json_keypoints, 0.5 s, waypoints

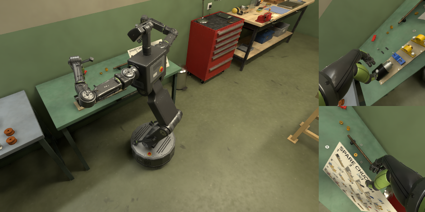R 382 -398 1146, -30 3 -95, 95 -3 -30, 34, tips 15 21 125, 21 71 125, 4 70 125, -13 71 122, -28 72 109. L 398 320 1155, 0 0 -100, -87 49 0, 26, tips 15 -26 124, 24 -67 126, 6 -67 125, -10 -40 66, -21 -39 60. Base. Camera -697 975 1980, 37 -60 -71, -85 -53 0
{"right": {"points": [417.3, -401.4, 1260.9, 355.8, -396.9, 1154.5, 407.4, -398.7, 1138.3], "thumb": [15.1, 21.1, 124.6], "index": [20.7, 70.7, 125.3], "middle": [4.3, 69.7, 125.3], "ring": [-12.8, 70.5, 121.5], "little": [-27.7, 71.9, 109.1]}, "left": {"points": [398.5, 320.3, 1275.3, 378.3, 331.3, 1155.3, 418.6, 308.5, 1155.4], "thumb": [14.8, -26.2, 124.2], "index": [23.7, -67.5, 125.5], "middle": [6.0, -67.5, 125.3], "ring": [-9.9, -40.0, 66.2], "little": [-21.5, -39.2, 59.7]}, "base": [0.0, 0.0, 0.000]}

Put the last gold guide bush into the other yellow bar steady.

{"right": {"points": [423.7, -463.4, 1233.6, 351.0, -435.3, 1139.0, 392.1, -450.8, 1115.9], "thumb": [15.0, 24.3, 124.1], "index": [20.7, 69.3, 125.3], "middle": [4.3, 69.3, 125.3], "ring": [-12.8, 69.8, 121.6], "little": [-27.7, 71.7, 109.1]}, "left": {"points": [398.5, 320.1, 1275.4, 378.0, 331.2, 1155.3, 418.9, 308.2, 1155.4], "thumb": [15.0, -26.3, 124.2], "index": [23.6, -67.5, 125.5], "middle": [6.0, -67.6, 125.4], "ring": [-10.0, -39.8, 66.3], "little": [-21.6, -39.1, 59.1]}, "base": [0.1, 0.0, 0.000]}
